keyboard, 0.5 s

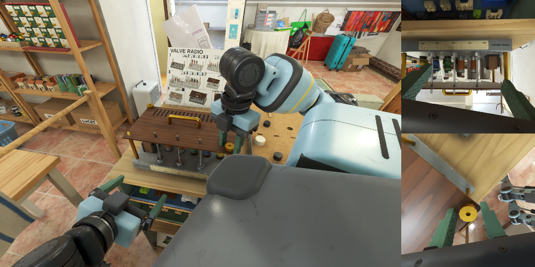R 80 322 332, 1 100 0, 68 -1 -73, 39. L -148 372 226, 21 45 87, -92 -20 33, 110. Base. Head -55 40. Camera 1326, 0 64 77, 100 0 0

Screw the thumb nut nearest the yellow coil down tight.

R> x9
